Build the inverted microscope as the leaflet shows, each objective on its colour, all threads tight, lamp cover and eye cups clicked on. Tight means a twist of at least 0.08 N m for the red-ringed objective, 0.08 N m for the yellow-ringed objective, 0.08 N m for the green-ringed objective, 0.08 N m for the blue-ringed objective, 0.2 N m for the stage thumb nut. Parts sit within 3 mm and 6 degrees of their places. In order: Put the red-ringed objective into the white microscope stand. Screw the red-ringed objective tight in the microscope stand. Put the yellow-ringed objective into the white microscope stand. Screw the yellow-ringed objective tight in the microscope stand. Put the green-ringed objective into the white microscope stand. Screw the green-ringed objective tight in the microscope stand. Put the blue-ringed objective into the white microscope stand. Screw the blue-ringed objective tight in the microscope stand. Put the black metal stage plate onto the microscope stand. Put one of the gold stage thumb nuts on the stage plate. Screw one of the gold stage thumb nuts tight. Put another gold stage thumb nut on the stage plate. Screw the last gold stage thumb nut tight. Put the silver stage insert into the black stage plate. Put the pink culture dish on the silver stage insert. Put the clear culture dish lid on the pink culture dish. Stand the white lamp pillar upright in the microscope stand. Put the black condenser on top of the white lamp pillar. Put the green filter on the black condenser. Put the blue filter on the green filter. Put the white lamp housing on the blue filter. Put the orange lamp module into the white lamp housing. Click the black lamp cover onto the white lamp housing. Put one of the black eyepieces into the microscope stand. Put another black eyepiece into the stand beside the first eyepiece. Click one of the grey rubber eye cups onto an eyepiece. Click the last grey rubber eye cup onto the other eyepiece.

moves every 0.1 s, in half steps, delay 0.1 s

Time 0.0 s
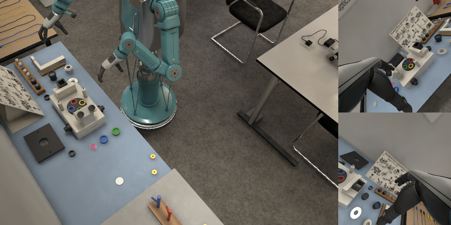C557 R372774534500600500416500446096t515488623i521606624m504606625e379746617 L447793491500600500585500553096t515512623i521394624m504394625e523791500

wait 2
R507504498498500495500
R516512495494500487500
R526518492488500479500e500512513
R537520491483500469500e498514518
R548522489480502459500e499520521
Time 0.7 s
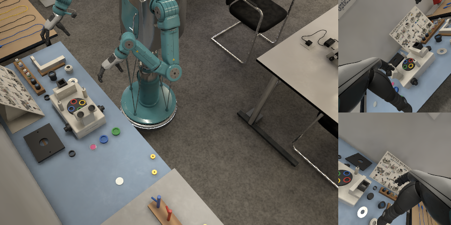C557 R376776533512599494416507446096t515488623i521606624m504606625e379748619 L447793491500600500585500553096t515512623i521394624m504394625e523791500

R561520487477504450500e502528524
R570514488474508440500e503528528
R578504489471512431500e505534535
R581490492470516420500e508538539
R578472495472520410500e510540544
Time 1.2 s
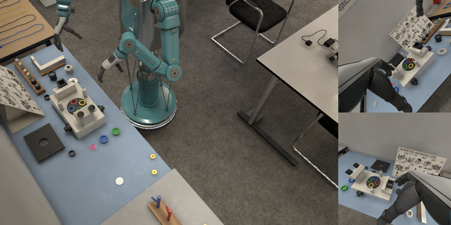C557 R396779529558576470424537447096t515488623i521606624m504606625e381756627 L447793491500600500585500553096t515512623i521394624m504394625e523791500

R570454499472524402500e511540548
R556436504474528392500e513542553
R535422510478532385500e519540557
R506414515483536376500e522538560
R475412523488538369500e525536563
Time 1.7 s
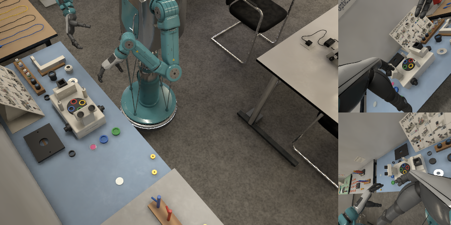C557 R411760528580492441470580448096t515488623i521606624m504606625e385766641 L447793491500600500585500553096t515512623i521394624m504394625e523791500

R445420530492538364500e527534564
R417436537495538361500e530530565
R393460546495538359500e532526566
R380488554498536358500e534520567
R376520561500536356500e535516565
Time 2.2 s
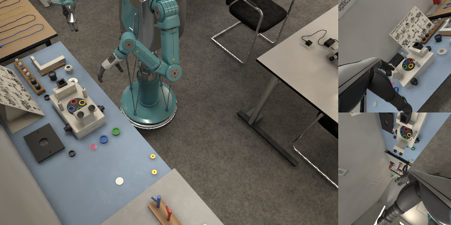C557 R389741537496431427550562439096t515488623i521606624m504606625e392773659 L447793491500600500585500553096t515512623i521394624m504394625e523791500

R380552567502536359500e536510563
R393580573501536361500e534506562
R412602578502536365500e533500558
R439620580504538372500e530496555
R463626583507538380500e529492550
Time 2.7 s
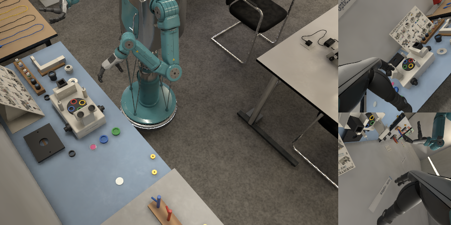C557 R360759555421487441561490421096t515488623i521606624m504606625e399774672 L447793491500600500585500553096t515512623i521394624m504394625e523791500

R489626583509538387500e526488547
R512620582511538394500
R532612581512538403500
R544600576513536413500
R554584571514532422500e516486529
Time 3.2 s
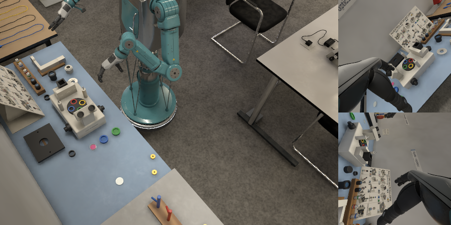C557 R360797580441577474494464407096t515488623i521606624m504606625e406769686 L447793491500600500585500553096t515512623i521394624m504394625e523791500

R556568564517530432500
R556554557518526443500
R551542549514522452500
R545530541514518460500
R536522531510512470500e506492508
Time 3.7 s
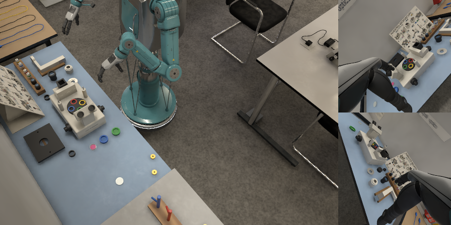C557 R376814596487599495457490410096t515488623i521606624m504606625e409765692 L447793491500600500585500553096t515512623i521394624m504394625e523791500

R525514521509508480500
R515508512506506489500
hold
hold
hold
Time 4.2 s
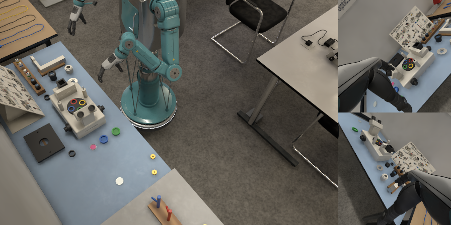C557 R382816600500600500451500413096t515488623i521606624m504606625e409765693 L447793491500600500585500553096t515512623i521394624m504394625e523791500

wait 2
Ri499500500m500491500
Ri497500500m500470494
Ri495500500m501447474
Ri495500500m502448453
Rm502468456
Rm501489474
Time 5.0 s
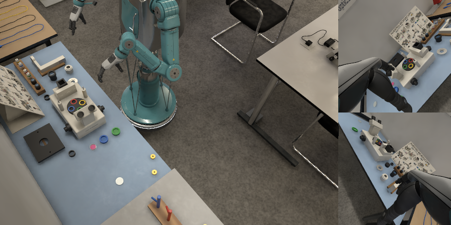C557 R382816600500600500451500413073t515488623i516605624m505548591e409765693 L447793491500600500585500553096t515512623i521394624m504394625e523791500

Rm501498491
hold
hold
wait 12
L511516474502502505500
L525532445502502511500
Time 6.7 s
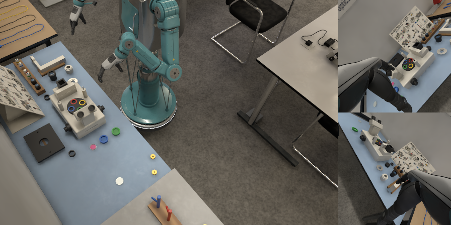C557 R382816600500600500451500413072t515488623i515605624m507543575e409765693 L447793491500600500585500553096t515512623i521394624m504394625e523791500

L548538428505504516500
L567534428506504521500
L588526446505504523500e610484574
R499500502 L605520472504504525500e604482597
L613516498504504525500e598474614
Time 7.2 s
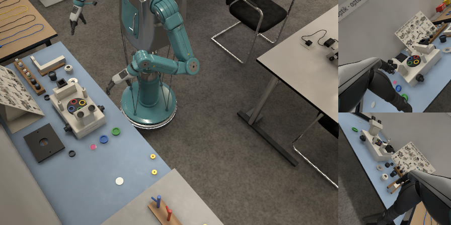C557 R382816600500600500451500413072t515488623i515605624m507543575e409765693 L463801475482598506586512550096t515512623i521394624m504394625e553787516

L613516515506504525500e583466621
L612518530506504525500e565462626
L610524538506506525500e545464621
L606528543508506526500e522470609
L598532546508506526500
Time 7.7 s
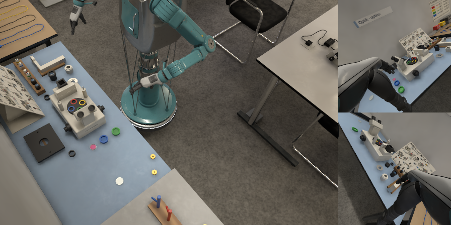C557 R382816601500600500451500413072t515488623i515605624m507543575e409765693 L492806481460591512583530547096t515512623i521394624m504394625e569778548

L594536551508506526500
L592542553508506526500
L589550554506508525500
L586556553507508523500
L582560551507508522500
